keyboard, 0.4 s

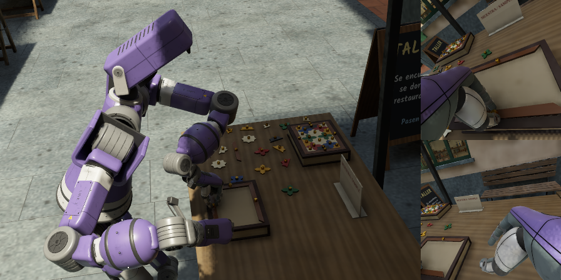R -59 923 1070, -2 70 71, 100 0 2, 15, tips 15 26 124, 15 68 125, 6 44 74, -10 40 66. L -81 1068 1372, 0 100 0, -86 0 -51, 1, tips 15 -34 124, 17 -56 126, 6 -45 63, -10 -43 56. Base. Camera 1135, -4 51 86, 100 9 0

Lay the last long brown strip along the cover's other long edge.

R> x1 L> f3 x1
